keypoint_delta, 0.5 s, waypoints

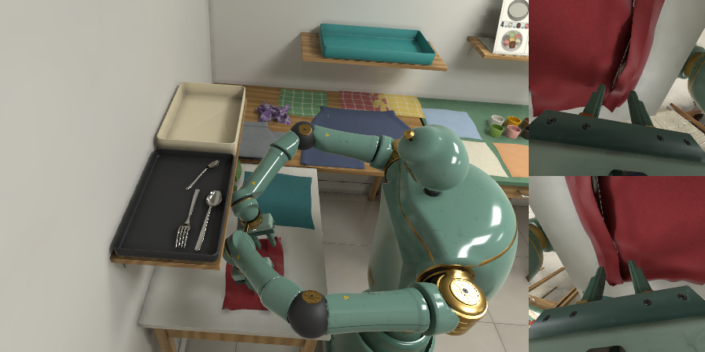R 58 985 736, 38 92 -2, -92 38 4, 41. L 52 987 573, 38 92 -2, 92 -38 -4, 41. Base. Camera 1028, 4 68 73, 100 -5 0

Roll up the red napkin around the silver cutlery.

R471499501435534503427499504 L471499502436536504427500504 B500500500
